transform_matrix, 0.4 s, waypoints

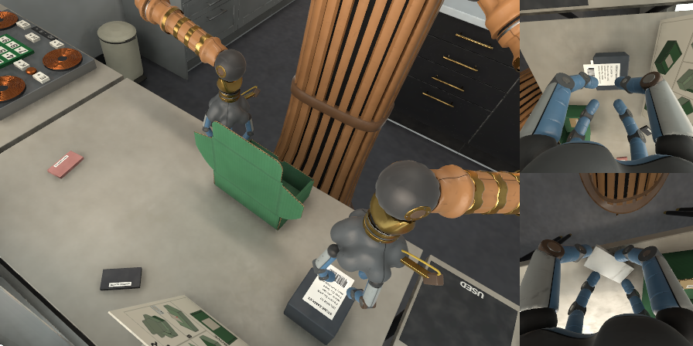R 328 -194 21, 0 0 -100, 85 53 0, 90, tips 0 -49 179, 34 0 179, 0 61 179, -32 0 180. L 614 315 209, 0 0 -100, 75 66 0, 50, tips 0 35 179, 34 0 179, 0 -34 178, -34 0 179. Base. Camera 988 280 871, -56 -29 -78, -56 82 10
right matrix: -0.530 0.848 0.004 0.328 0.848 0.530 0.001 -0.194 -0.001 0.003 -1.000 0.021; gripper: 0.090; thumb: 0.000 -0.049 0.179; index: 0.034 0.000 0.179; middle: 0.000 0.061 0.179; ring: -0.032 0.000 0.180
left matrix: -0.660 0.752 -0.001 0.614 0.752 0.660 0.001 0.315 0.001 0.000 -1.000 0.209; gripper: 0.050; thumb: 0.000 0.035 0.179; index: 0.034 0.000 0.179; middle: 0.000 -0.034 0.178; ring: -0.034 0.000 0.179
base: 0.000 0.000 0.000

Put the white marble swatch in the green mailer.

right matrix: -0.530 0.848 0.003 0.329 0.848 0.530 0.001 -0.194 -0.001 0.003 -1.000 0.025; gripper: 0.071; thumb: 0.000 -0.043 0.177; index: 0.024 0.001 0.175; middle: 0.000 0.052 0.177; ring: -0.024 -0.001 0.176
left matrix: -0.660 0.752 -0.001 0.613 0.752 0.660 -0.001 0.315 0.000 -0.001 -1.000 0.209; thumb: 0.000 0.035 0.180; middle: 0.000 -0.035 0.178; ring: -0.034 0.000 0.178
